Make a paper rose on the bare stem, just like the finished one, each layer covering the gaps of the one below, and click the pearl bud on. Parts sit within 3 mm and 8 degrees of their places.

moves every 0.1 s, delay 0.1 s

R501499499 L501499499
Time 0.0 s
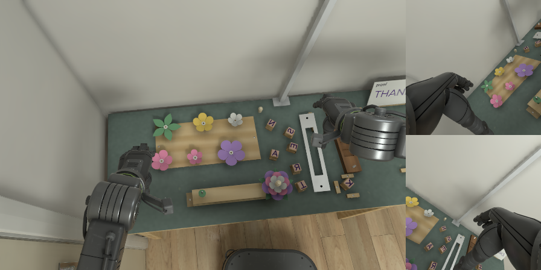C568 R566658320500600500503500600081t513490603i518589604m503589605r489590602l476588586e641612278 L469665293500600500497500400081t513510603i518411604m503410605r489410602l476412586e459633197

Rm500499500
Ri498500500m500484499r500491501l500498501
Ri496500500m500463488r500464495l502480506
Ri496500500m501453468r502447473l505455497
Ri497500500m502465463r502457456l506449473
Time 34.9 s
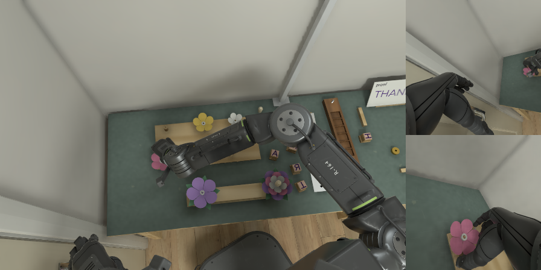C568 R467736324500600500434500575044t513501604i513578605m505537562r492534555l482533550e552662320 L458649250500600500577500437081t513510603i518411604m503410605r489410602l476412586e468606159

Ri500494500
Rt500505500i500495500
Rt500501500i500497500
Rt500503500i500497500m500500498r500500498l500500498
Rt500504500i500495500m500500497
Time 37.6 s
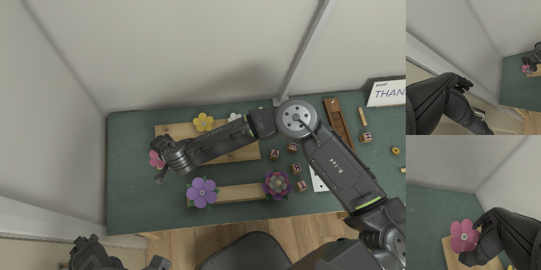C568 R467728324500600500434500575033t512507604i512570605m505537559r492534552l482533547e554658321 L458649250500600500577500437081t513510603i518411604m503410605r489410602l476412586e468606159

R511473493500500501500e509480504
R517467486500499501500
R528464477500499501500
R538465470499499501500
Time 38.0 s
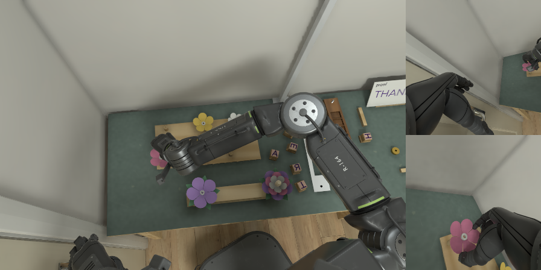C568 R470721322499600500433499575033t512507604i512570605m505537559r492534552l482533547e557652322 L458649250500600500577500437081t513510603i518411604m503410605r489410602l476412586e468606159

R544470465e529476509
R546476463499500501500e527475506
R546482462499499501500e521469500
R546488462e517465496
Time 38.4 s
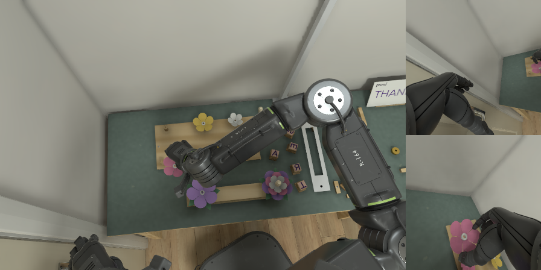C568 R483710311497600500433498574033t512508604i512570605m505537559r492534552l482533547e566644325 L458649250500600500577500437081t513510603i518411604m503410605r489410602l476412586e468606159

R542494465e511467493
R536500469499500500500e505480494
R525506477e501491497
R516511485e496495497
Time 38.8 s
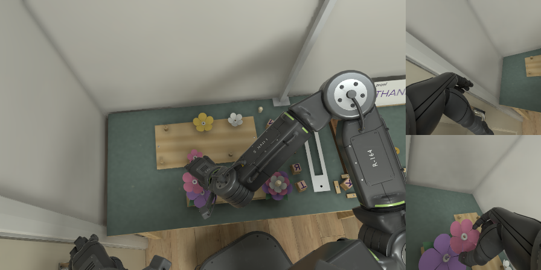C568 R497707299495600500432497573033t512508604i512570605m505537559r492534552l482533547e571633324 L458649249500600500577500437081t513510603i518411604m503410605r489410602l476412586e468606159

R508512492499500499500e493495496
R503511496e493493496
hold
hold
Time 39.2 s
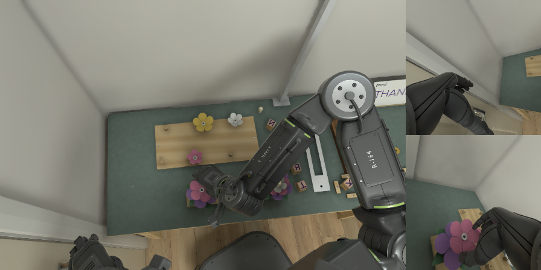C568 R501711295496600499432498574033t512508604i512570605m505537559r492534552l482533547e569632323 L458649250500600500577500437081t513510603i518411604m503410605r489410602l476412586e468606159

hold
R502500500
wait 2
R501501500
R501502500499499501500
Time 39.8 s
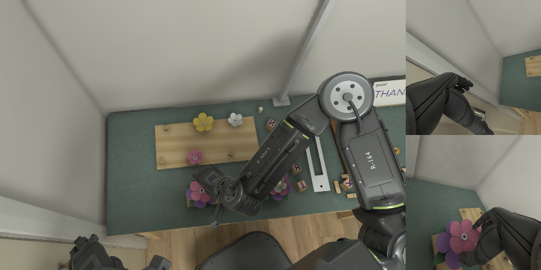C568 R501712295496600499432498574033t512508604i512570605m505537559r492534552l482533547e568631322 L458649250500600500577500437081t513510603i518411604m503410605r489410602l476412586e468606159

R501504500
R502505500
R502506500
R502506500
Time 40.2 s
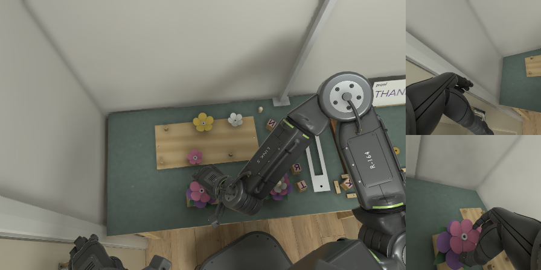C568 R501713295495600498432498573033t512508604i512570605m505537559r492534552l482533547e569632323 L458649250500600500577500437081t513510603i518411604m503410605r489410602l476412586e468606159

R502507499
R502506499
R502506499
R502505500
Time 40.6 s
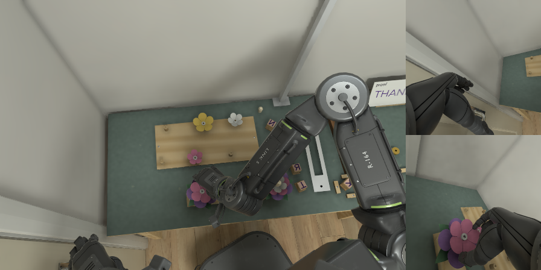C568 R501716295495600498432498573033t512508604i512570605m505537559r492534552l482533547e568634323 L458649250500600500577500437081t513510603i518411604m503410605r489410602l476412586e468606159

hold
hold
hold
Rt500503500i500497500
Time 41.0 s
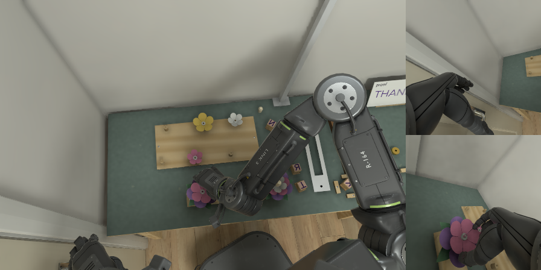C568 R501717295495600498432499573033t512508604i512570605m505537559r492534552l482533547e568635324 L458649250500600500577500437081t513510603i518411604m503410605r489410602l476412586e468606159

Rt500501500i500499500
Rt500499500i500501500
Rt500499500i500501500
Rt500498500i500502500
R501500499t500497500i500503500
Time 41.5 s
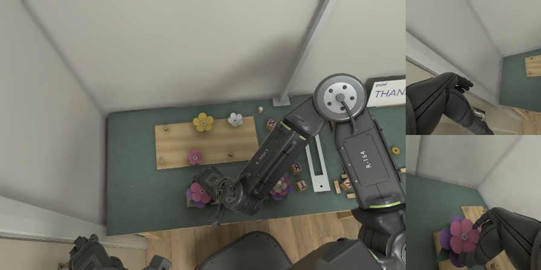C568 R501717295495600498432498573035t512506604i512571605m505537559r492534552l482533547e568635324 L458649250500600500577500437081t513510603i518411604m503410605r489410602l476412586e468606159

Rt500495500i500506500m500500501r500500501l500500501
Rm500500502r500500502
Rt500498500m500500503l500500501
Rr500500502l500500501
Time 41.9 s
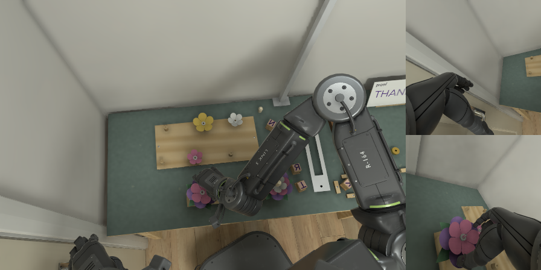C568 R501717295495600498432498573042t512502604i512577605m505537560r492534553l482533548e568635324 L458649250500600500577500437081t513510603i518411604m503410605r489410602l476412586e468606159

Rl500500501
Rm500500501l500500501
Rl500500501
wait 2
R501493500
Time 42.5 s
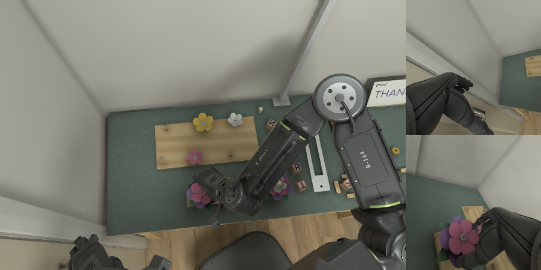C568 R501717295495600498432498573043t512502604i512577605m505537562r492534555l482533549e568635324 L458649250500600500577500437081t513510603i518411604m503410605r489410602l476412586e468606159

R501487501500499499500l501500501
R503484504501495498500e511483498
R505486508501491496500
R507490513502486495500
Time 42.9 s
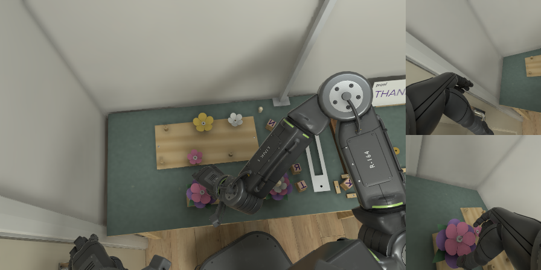C568 R501713296497600498429499571043t512502604i512577605m505537562r492534555l482533550e569633323 L458649250500600500577500437081t513510603i518411604m503410605r489410602l476412586e468606159

R509493518503483494500
R510496522504480493500
R509498524504479492500
R509499524504478491500
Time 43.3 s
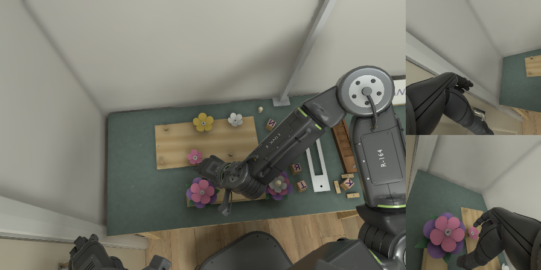C568 R504711302504600502416503555043t512502604i512577605m505537562r492534555l483533550e577629324 L458649250500600500577500437081t513510603i518411604m503410605r489410602l476412586e468606159

R510500523503478491500
R510501523504478492500e518498502
R510501524504478492500e520508507
R510502524504478492500e519513508
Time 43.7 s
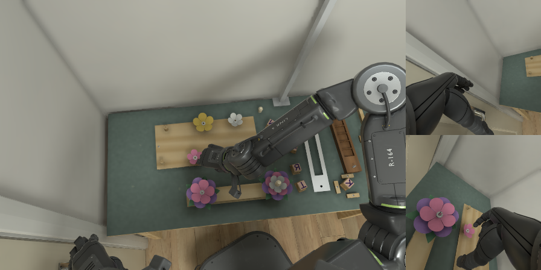C568 R508712311514599508406510532043t512502604i512577605m505537562r492534555l483533550e583626324 L458649250500600500577500437081t513510603i518411604m503410605r489410602l476412586e468606159

R510503524504478492500e516511507
R511503523504478492500e515512506
R512502523504478491500e514512506
R513503523504478491500e512510505
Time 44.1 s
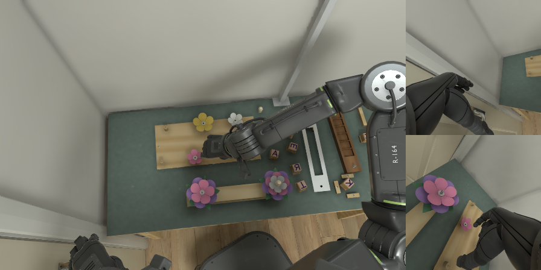C568 R511713319520597517402519507043t512502604i512577605m505537562r492534555l483533550e589630326 L458649250500600500577500437081t513510603i518411604m503410605r489410602l476412586e468606159

R513503523504478491500
R512504522504478492500
R511505522504478492500
R510506522504478492500
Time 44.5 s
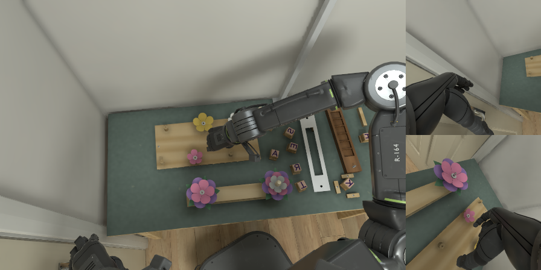C568 R515714328524593527406529483043t512502604i512577605m505537562r492534555l483533550e593633328 L458649250500600500577500437081t513510603i518411604m503410605r489410602l476412586e468606159

R510506522504478491500
R510506522504478491500
R510506522504478492500
R510506521504479492500
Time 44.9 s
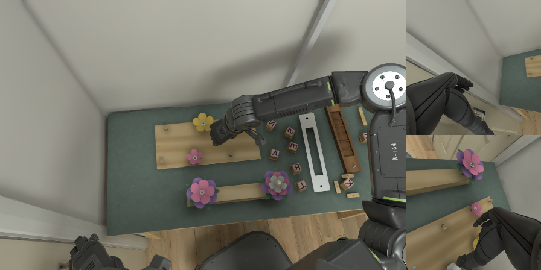C568 R519716336525589537417540461043t512502604i512577605m505537562r492534555l483533550e594637329 L458649250500600500577500437081t513510603i518411604m503410605r489410602l476412586e468606159

R510507521504479492500
R510508521504478491500e494508502
R510510522504478491500e493506501
R510513521504478491500
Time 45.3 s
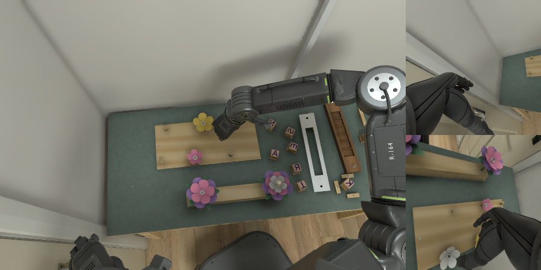C568 R522719344523585547434549443043t512502604i512577605m505537562r492534555l483533550e593640330 L458649250500600500577500437081t513510603i518411604m503410605r489410602l476412586e468606159

R510515519504479492500
R509515515504480493500
R507514512504482493500
R504513508503485494500
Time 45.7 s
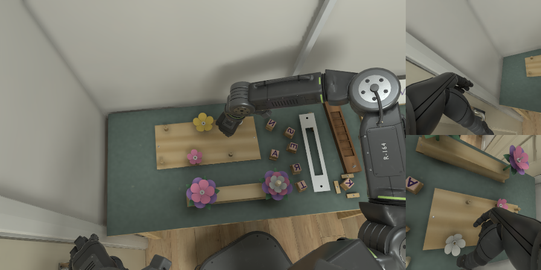C568 R525724351518581555455557431043t512502604i512577605m505537562r492534555l483533550e591643330 L458649250500600500577500437081t513510603i518411604m503410605r489410602l476412586e468606159

R502512505502488495500t500503500i500497500
R502511502502492497500t500509500i500491500
R502509500501495498500t500512500i500488500
R502506499t500511500i500488500
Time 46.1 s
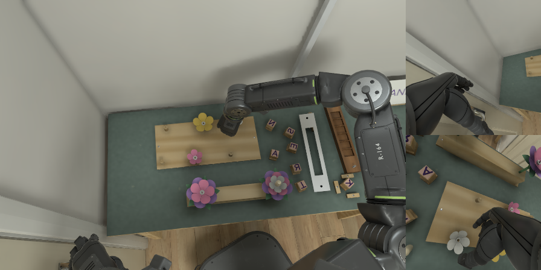C568 R526728353514579560468561427034t512507604i512571605m505537562r492534555l483533550e589646331 L458649250500600500577500437081t513510603i518411604m503410605r489410602l476412586e468606159

R501503499500499500500t500510500i500489500
Rt500508500i500495500
Rt501500500
Rt501506499i501490498m500500499l500500499
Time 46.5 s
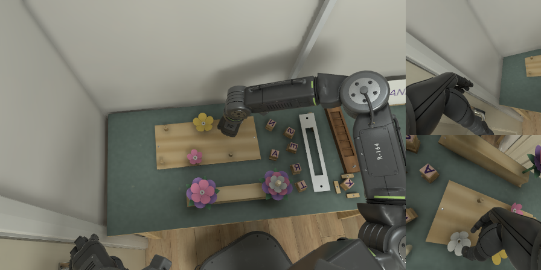C568 R526729353514579560469561427017t512519604i512560605m505536562r492534555l483533550e588647331 L458649250500600500577500437081t513510603i518411604m503410605r489410602l476412586e468606159

R501500499t500501500i500497500m500500501l499500500
R502505499t500506499i501494499m500501500
R503511499t501514497i502488497m500500498r499500498l500500498
R503516499t500501500i500500501m500500501r499500500l501500500e500513502
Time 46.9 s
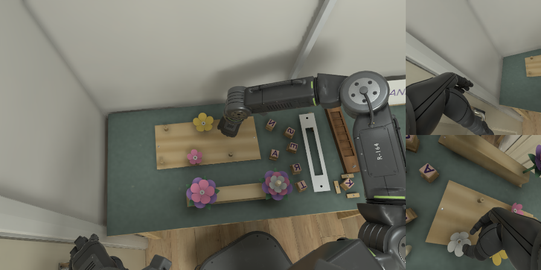C568 R526730353514579560469561427010t513522604i513554605m505537562r492534555l482533550e589647331 L458649250500600500577500437081t513510603i518411604m503410605r489410602l476412586e468606159

R502516499t500496501i499506501m500500501r500500501e501515502
R501514499i499507502l500500501e500515502
R501509499i499504500e499509501
R501505500
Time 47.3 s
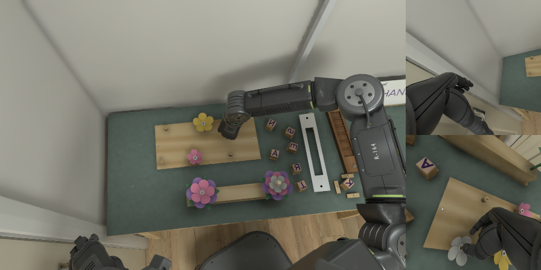C568 R526736353514579560469561427012t513522604i513556605m505537563r492534555l482533550e589652332 L458649250500600500577500437081t513510603i518411604m503410605r489410602l476412586e468606159

hold
Ri500501500
R501499499t500503500i500498500
Rt500505500i500496500
hold
